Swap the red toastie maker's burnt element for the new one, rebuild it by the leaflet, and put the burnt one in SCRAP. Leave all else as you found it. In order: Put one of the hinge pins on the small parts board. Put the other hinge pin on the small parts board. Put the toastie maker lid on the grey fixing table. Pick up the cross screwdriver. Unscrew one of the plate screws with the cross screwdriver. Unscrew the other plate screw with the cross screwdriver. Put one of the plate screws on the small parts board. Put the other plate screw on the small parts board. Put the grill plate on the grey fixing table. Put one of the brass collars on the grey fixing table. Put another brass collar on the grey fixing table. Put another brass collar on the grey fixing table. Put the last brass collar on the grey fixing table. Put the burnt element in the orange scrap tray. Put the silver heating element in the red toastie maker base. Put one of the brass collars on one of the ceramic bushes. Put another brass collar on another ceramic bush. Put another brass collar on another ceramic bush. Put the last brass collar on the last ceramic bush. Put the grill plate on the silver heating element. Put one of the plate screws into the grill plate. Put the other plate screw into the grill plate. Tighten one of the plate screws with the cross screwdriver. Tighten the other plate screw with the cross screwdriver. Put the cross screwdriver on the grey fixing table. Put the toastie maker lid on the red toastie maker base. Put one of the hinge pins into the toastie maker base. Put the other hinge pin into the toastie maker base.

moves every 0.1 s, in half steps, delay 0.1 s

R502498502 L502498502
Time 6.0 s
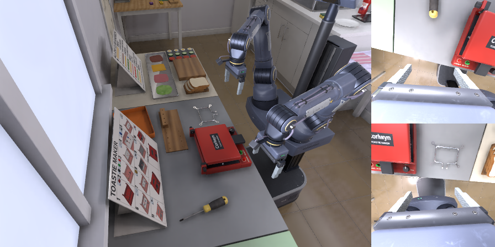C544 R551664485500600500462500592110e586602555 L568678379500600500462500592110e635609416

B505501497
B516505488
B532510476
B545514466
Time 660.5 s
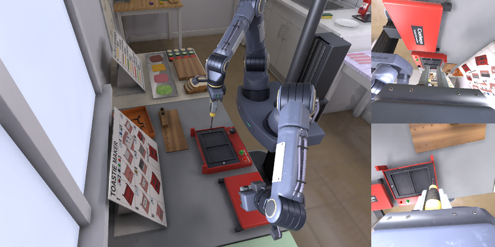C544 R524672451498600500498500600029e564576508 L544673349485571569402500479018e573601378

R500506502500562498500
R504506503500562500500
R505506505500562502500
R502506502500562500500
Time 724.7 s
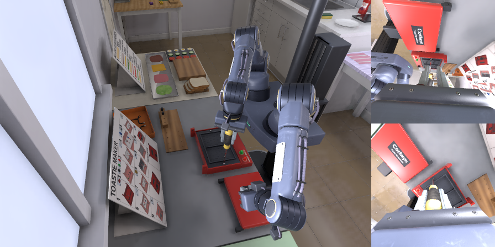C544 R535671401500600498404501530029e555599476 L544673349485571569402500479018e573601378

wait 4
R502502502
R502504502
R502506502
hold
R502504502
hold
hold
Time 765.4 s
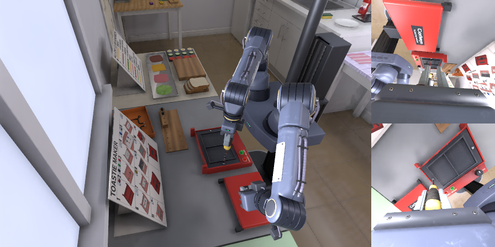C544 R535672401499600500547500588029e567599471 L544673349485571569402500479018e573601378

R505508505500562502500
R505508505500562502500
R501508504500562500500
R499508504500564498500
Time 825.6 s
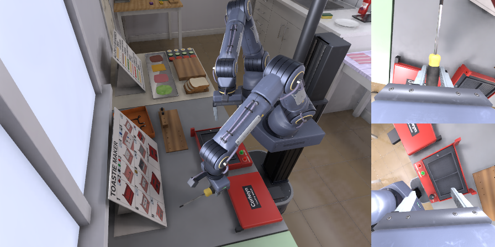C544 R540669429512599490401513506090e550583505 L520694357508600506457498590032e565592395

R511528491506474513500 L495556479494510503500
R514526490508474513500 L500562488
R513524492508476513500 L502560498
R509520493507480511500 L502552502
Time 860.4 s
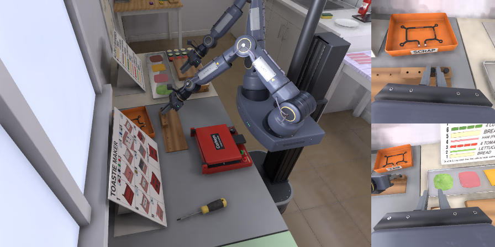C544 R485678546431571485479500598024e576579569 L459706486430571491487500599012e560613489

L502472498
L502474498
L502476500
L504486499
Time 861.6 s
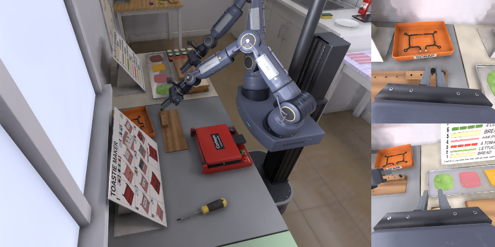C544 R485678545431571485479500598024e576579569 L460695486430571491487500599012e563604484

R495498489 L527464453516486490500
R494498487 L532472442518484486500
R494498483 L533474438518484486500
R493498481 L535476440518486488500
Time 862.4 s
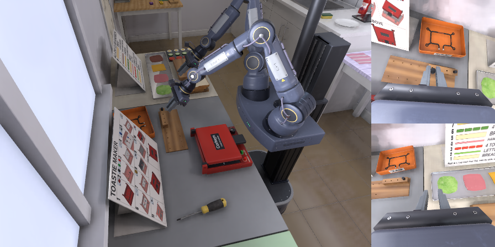C544 R481678539431571485479501598024e570578566 L472683464443582495466482592012e566585456

R486500470 L537480437518484488500
R484502468 L535482436518484486500
R482502467 L533486438520484487500
R481504465 L530490442520482485500
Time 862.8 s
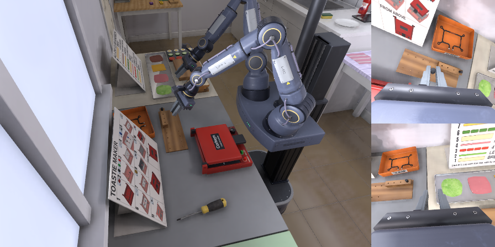C544 R477678533431571484478501598024e564579563 L479680451451587500454474585012e569580441

R481506463 L530494444520480485500
R481508463 L528496443522480485500
R483506463 L530500446522480485500
R483508463 L530502444523480483500
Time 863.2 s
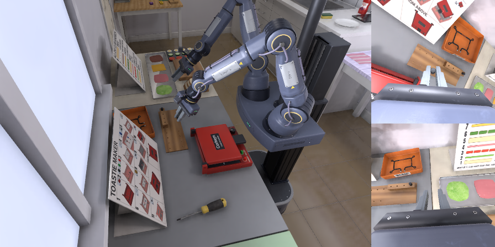C544 R473680525431571484478500598024e557580561 L484679440460591508440468573012e571579428

R483508465 L530504444523480483500
R481506465 L528502443522480485500
R481506465 L528502443522480485500
R481504465 L528502443522480485500
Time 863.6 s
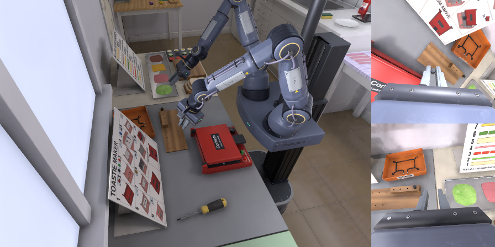C544 R469682518431571484478500598024e551582558 L490680428469593517427465558012e572579418

R481506465 L528502445522480485500
R481506465 L527500449520482485500
R482508467 L525500449520482485500
R481510465 L526502447523480483500
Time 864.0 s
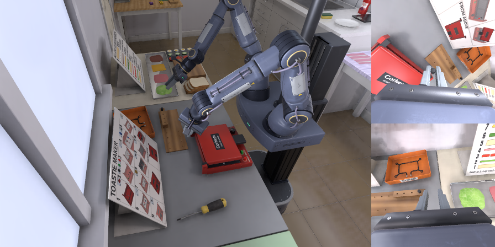C544 R464684511431571484478500598024e545584554 L495680417476593528416466542012e573581410

R481512465 L528502445523480483500
R483512463 L528500445522480485500
R485514466 L528500443520480485500
R486518468 L528500445522480485500
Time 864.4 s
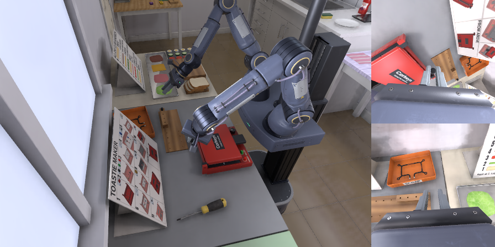C544 R460686504431571484478500598024e538588549 L500680406481590540407470524012e572584404

R488524472 L526500447522480485500
R493526477 L526500447522480485500
R499526482 L526500447520480485500
R502526488 L525502451522480485500
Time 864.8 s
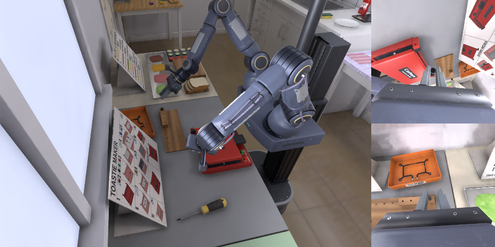C544 R458691498431571484478500598024e532592546 L505681395485585551403479506012e571588397

R501526490 L523502453522480485500
R503524492 L524512457520482485500
R503520494 L526522459518484486500
R505518495 L528536470518484486500
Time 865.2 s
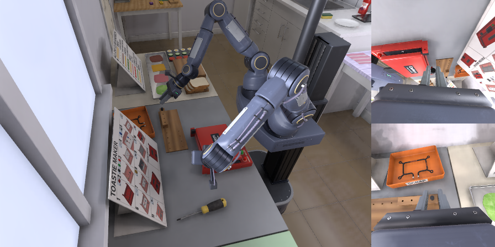C544 R458697496431571484478500598024e528596546 L510683385486578561401490490012e568594390

R503516494 L530548476518484488500
R503514494 L526560485513488492500
R503512496 L521564493509490493500
R502510498 L512562500
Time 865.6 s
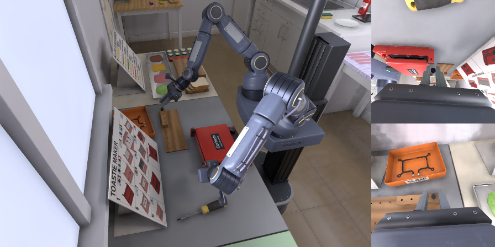C544 R458700494431571484478500598024e526598545 L515693380485572568402499480012e565602384

R500508500 L503554505502498498500
R500504500 L501538504
L502524502
hold
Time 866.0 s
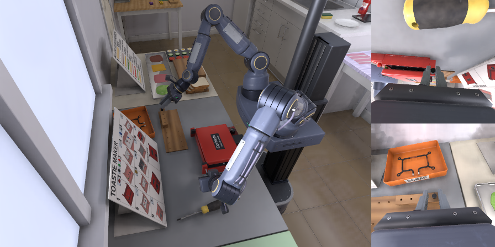C544 R458702494431571484478500598024e525599545 L516703380485570569402501478012e562607381

L502502502
R502500502
hold
hold
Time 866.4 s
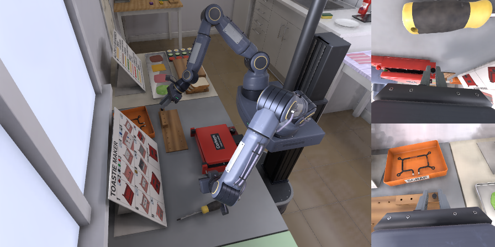C544 R458702494431571484478500598024e524599545 L516705381485571569402500478012e562607381

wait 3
R501498504 L502498502
hold
hold
L500498502
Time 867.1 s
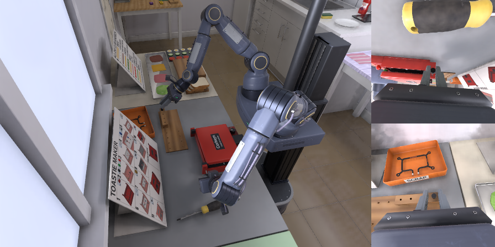C544 R458702494431571484478500598024e525599545 L516704381485571569402500478012e562607381

hold
hold
R502502502
R500504500
R500506500
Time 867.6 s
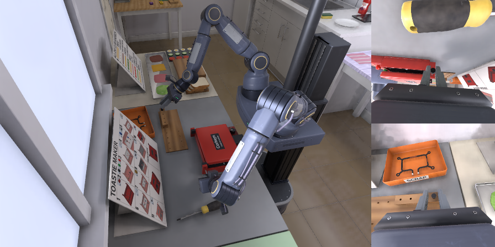C544 R458703494431571484478500598024e524600545 L516704381485571569402500478012e562607381

R500508502
R502512502
R502516502
R500516500
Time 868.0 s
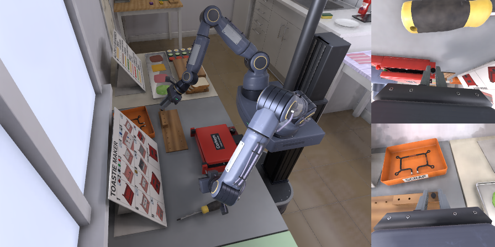C544 R458705494431571484478500598024e523602545 L516704381485571569402500478012e562607381

R500512500
R502508500
R502504502
R502502502
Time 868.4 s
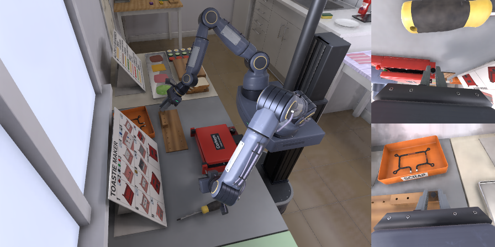C544 R457707494431571484478500598024e521604545 L516704381485571569402501478012e562607381

hold
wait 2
R502498500500502502476
hold
R502500500500500500500
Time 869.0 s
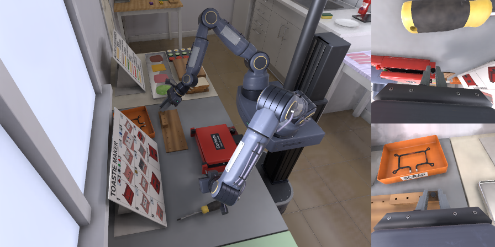C544 R457707494431570485479500598024e521604545 L516704381485571569402500478012e562607381

hold
hold
R502498502
hold
hold
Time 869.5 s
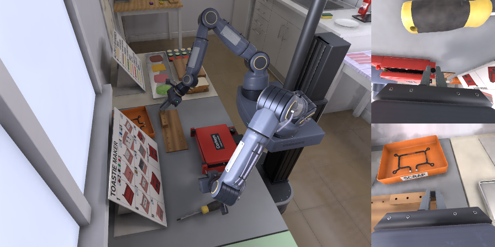C544 R457708494431571485479500598012e521604545 L516704381485571569402501478012e562607381

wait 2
R500488500e503498505
R500480500
R502472502
R504474503
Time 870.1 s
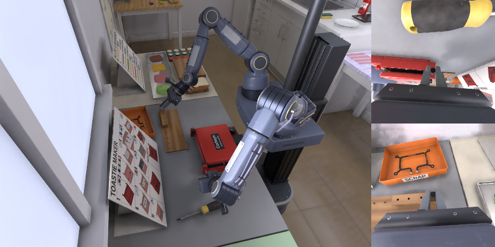C544 R457704494431571485478500598012e523602546 L516704381485571569402501478012e562607381

R502472502
R502476500
R502484500
hold
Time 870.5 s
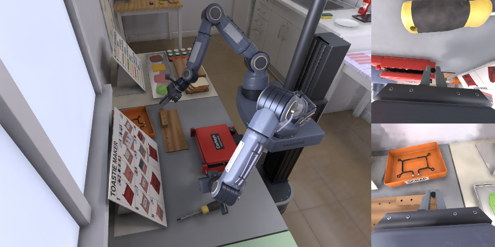C544 R458700494431571485478500598012e526598545 L516704381485571569402500478012e562607381

R500498502
hold
R502496502
R502490500
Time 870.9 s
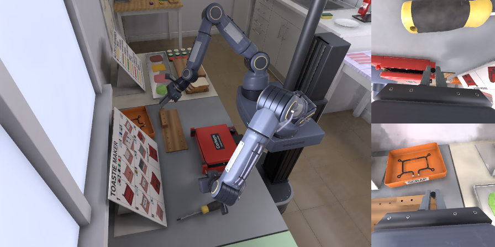C544 R457700494431571485479500598012e526598545 L516704381485571569402501478012e562607381

R502484500
R506470497
R513464496498502498500
R517472494493508489500
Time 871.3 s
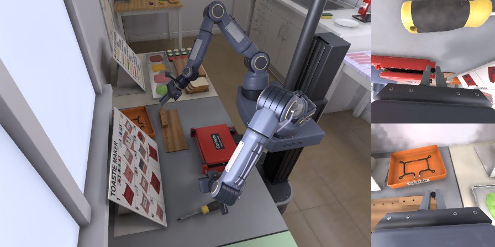C544 R458695494431571485479501598012e529594544 L516704381485571569402501478012e562607381

R517488494488514482500
R515494494487518478500
R517496494485520478500
R521496493485520478500
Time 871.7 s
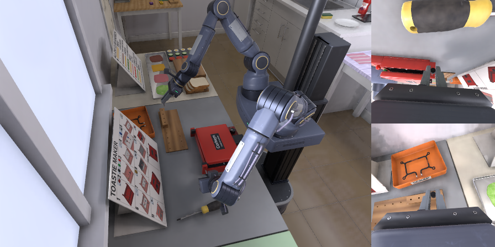C544 R461693492440579486492512599012e533590541 L516704381485571569402501478012e562607381

R521498493485518478500
R521498493485518478500
R521498491485518478500
R524498489485518478500
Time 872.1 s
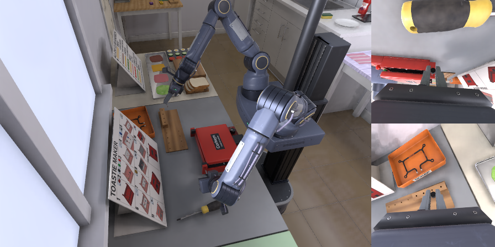C544 R465692490451586484507522597012e533590544 L516704381485571569402501478012e562607381

R526498489485518476500
R526498489485520476500
R524498489485518478500
R524498489485518478500
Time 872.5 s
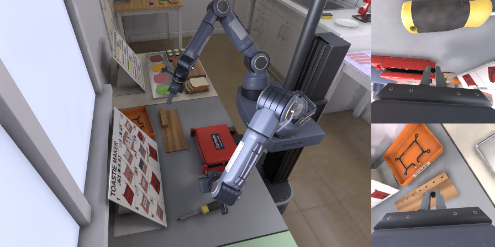C544 R470692487463591481524529593012e532592548 L516704381485571569402501478012e562607381

R521496491485518478500
R522494489485520478500
R524496489485520478500
R522496489487518478500
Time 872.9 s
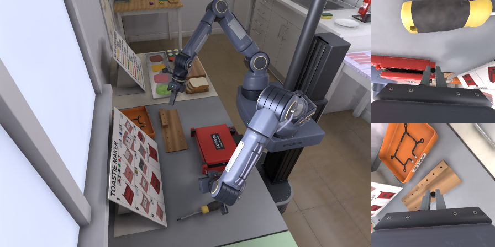C544 R474691485475594476541533585012e531594551 L516704381485571569402501478012e562607381

R522496489485518478500
R522496489485518478500
R524496489485518476500
R522496487485518478500
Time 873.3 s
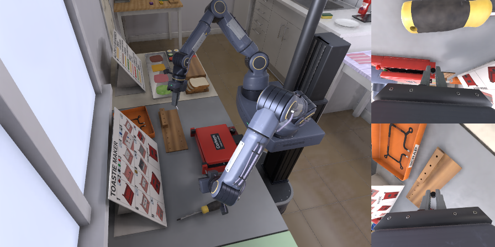C544 R478691483486594469557533575012e530597554 L516704381485571569402500478012e562607381

R522498489485520478500e485524524
R520498489487520478500e483532532
R520498489485518478500e481536532
R518498486485518478500e484536530
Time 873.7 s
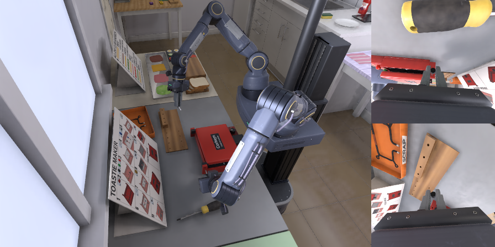C544 R482690480496592460572530563012e527602559 L516705381485571569402501478012e562607381

R520498487485518478500e484538528
R523500483485518478500e484540526
R527502478485518478500e485538524
R530504472485518478500e483540522
